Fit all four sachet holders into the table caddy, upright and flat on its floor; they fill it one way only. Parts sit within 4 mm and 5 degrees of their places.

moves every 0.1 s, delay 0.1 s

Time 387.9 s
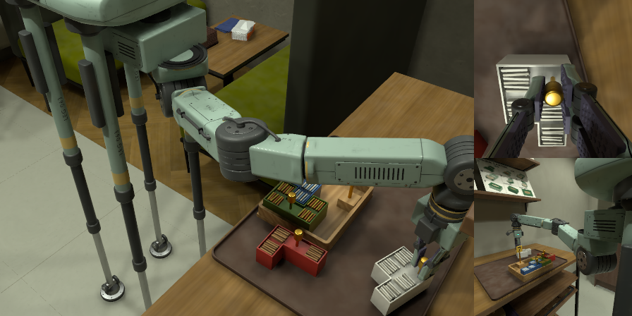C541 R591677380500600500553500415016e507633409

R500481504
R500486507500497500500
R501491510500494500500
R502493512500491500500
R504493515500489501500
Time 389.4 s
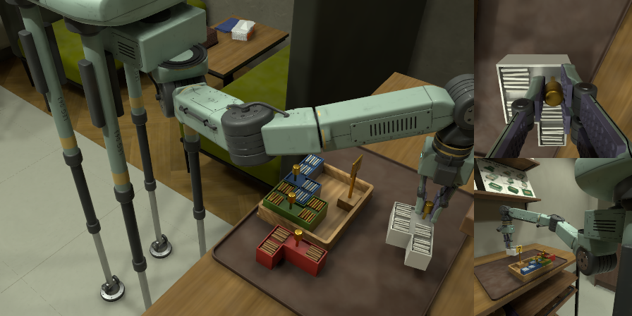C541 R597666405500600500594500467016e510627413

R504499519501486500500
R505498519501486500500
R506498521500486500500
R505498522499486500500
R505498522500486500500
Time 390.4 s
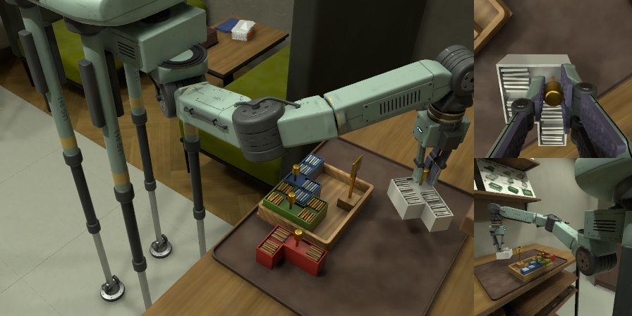C541 R602665428500600500598500520016e515627416

R499500521500486501500
R497499520500487500500
R495498520500486500500
R493498519500486500500
R490499520500485500500
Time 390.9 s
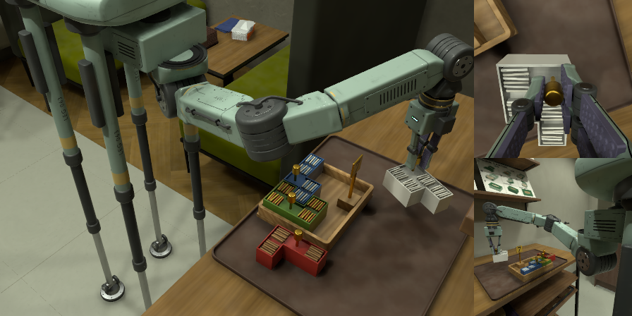C541 R601664440500600500589500545016e517627416

R487499522500484500500
R484499524500483501500
R482498526500483501500
R480499525500485500500e492498497
R478499523501488500500e488488498
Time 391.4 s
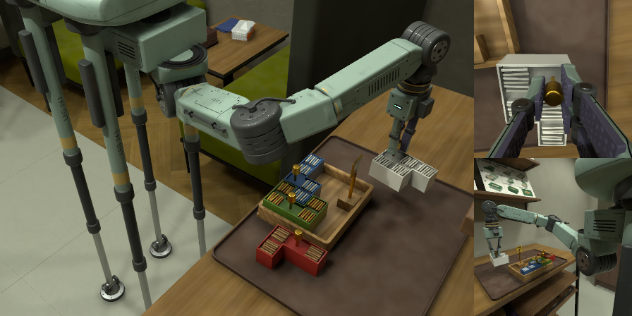C541 R593664453500600499571500571016e515627415

R477499521501492501500
R476499518500496501500
R473500514
R469499510
R467498505
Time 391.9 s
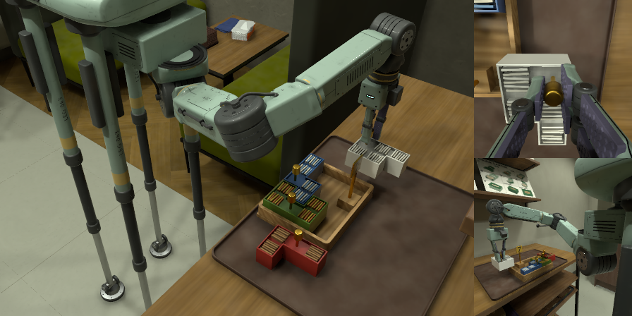C541 R579664462500600499563500578016e508624413

R469499499e475498491
R475500493
R479499488
R482500484
R484501482500500500500
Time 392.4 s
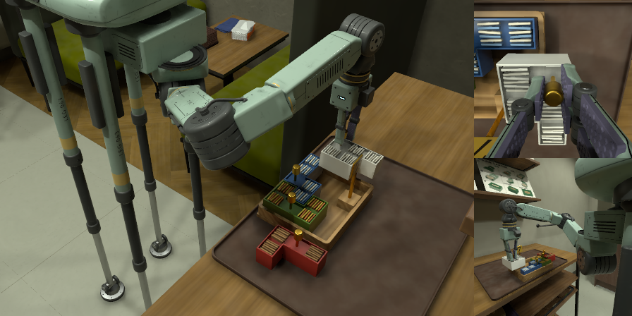C541 R564664460500600500563500578016e495624408

R487500484
R491499488
R495499493
hold
hold
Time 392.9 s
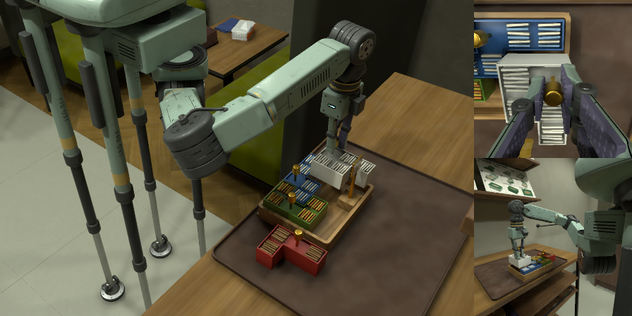C541 R559664453500600500563500578016e486627405

hold
R498500499500499499500
R497501499499499498500
R497503499499499498500
R498504499
R499505499500500499500
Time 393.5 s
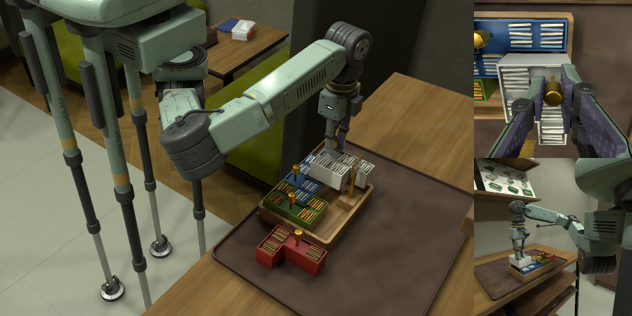C541 R558665453502600499562499578016e485627404

R500506499
R500506499
R500504500
R500502500
R500500500
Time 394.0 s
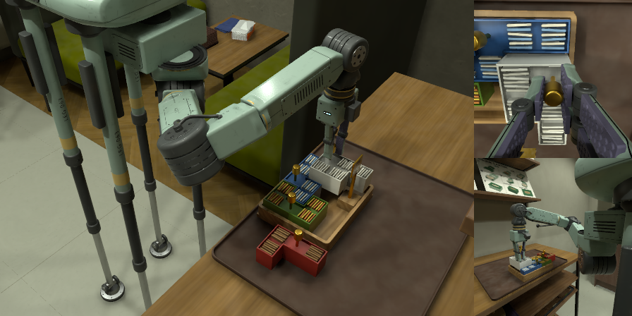C541 R558668453503600499562499578016e484629403

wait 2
R500500500
R500502501
R500504501
R500505501
R500505500
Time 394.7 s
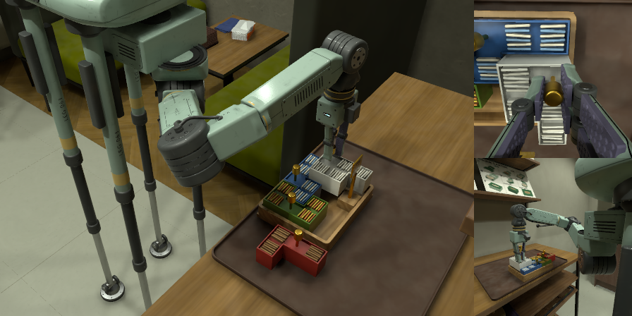C541 R558670453503600499562499578016e484630403

R500504500
R499503500
hold
R500500500
hold
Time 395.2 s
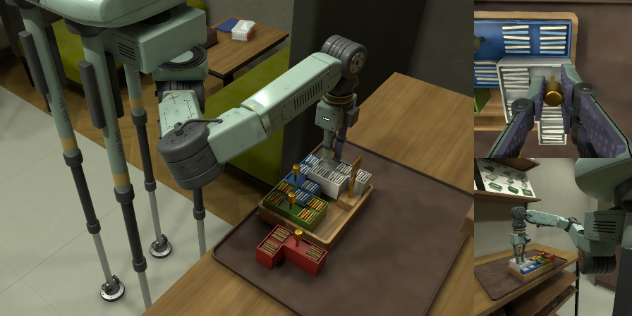C541 R558672453503600499562499578016e484631403

hold
R500502500
R500503500
R500505500
R499506500
R500507500
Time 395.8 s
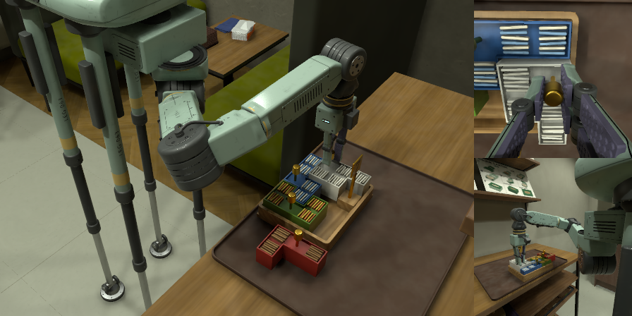C541 R558674453503600499562499578016e484632403

R500506500
R500504500
R500502500
hold
hold
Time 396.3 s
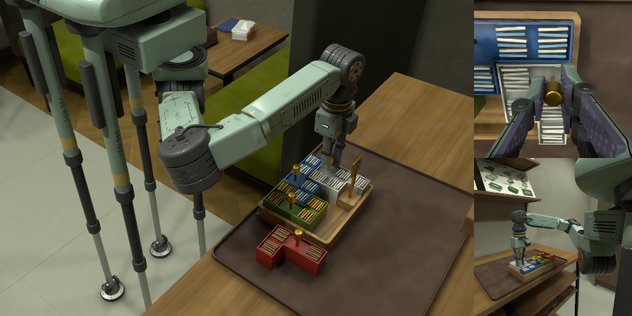C541 R558676453503600499562499578016e484633402

R500500500500500500520
hold
hold
hold
hold
hold
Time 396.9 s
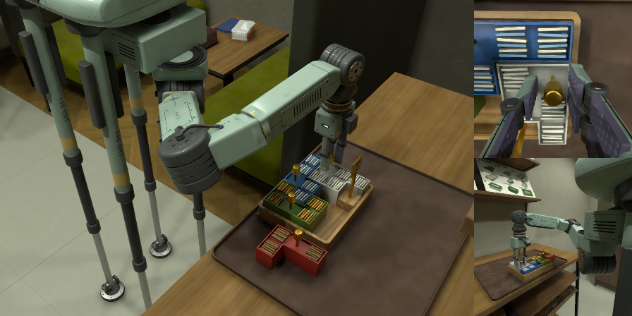C541 R558676453503600499562499578035e484633402

hold
hold
R501488500
R501476500500500501500
R499474499
R496479495500500501500e494486503
